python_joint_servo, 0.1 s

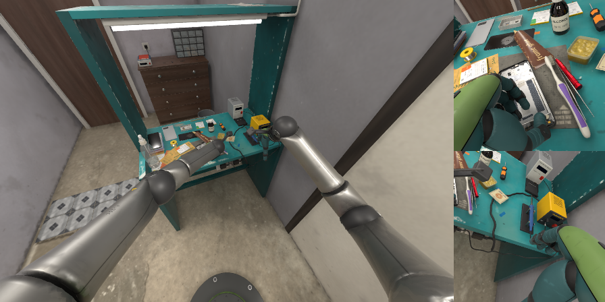R joints 42 28 -34 100 26 -88 34, 614 -177 208, 0 0 -100, 100 2 0, 96, tips 15 -12 123, 21 106 124, 4 106 125, -13 107 122, -28 104 102. L joints 62 -4 -77 28 22 -53 104, 758 47 29, 23 -23 -95, -72 -70 0, 3, tips 33 -40 109, 16 -73 116, 6 -43 85, -10 -39 70, -21 -39 61. Camera 131 -2 693, 70 -2 -72, -3 -100 0
right.servo_j([0.741, 0.480, -0.600, 1.746, 0.460, -1.538, 0.592])
right.gripper.move(0.096)
right.move_thumb(0.015, -0.012, 0.123)
right.move_index(0.021, 0.106, 0.124)
right.move_middle(0.004, 0.106, 0.125)
right.move_ring(-0.013, 0.107, 0.122)
right.move_little(-0.028, 0.104, 0.102)
left.servo_j([1.076, -0.064, -1.347, 0.494, 0.383, -0.928, 1.807])
left.gripper.move(0.003)
left.move_thumb(0.033, -0.040, 0.109)
left.move_index(0.016, -0.073, 0.116)
left.move_middle(0.006, -0.043, 0.085)
left.move_ring(-0.010, -0.039, 0.070)
left.move_little(-0.021, -0.039, 0.061)

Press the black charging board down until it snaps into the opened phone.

left.gripper.move(0.031)
left.move_thumb(0.066, -0.089, 0.084)
left.move_index(0.023, -0.138, 0.103)
left.move_middle(0.004, -0.140, 0.113)
left.move_ring(-0.017, -0.114, 0.117)
left.move_little(-0.034, -0.081, 0.105)
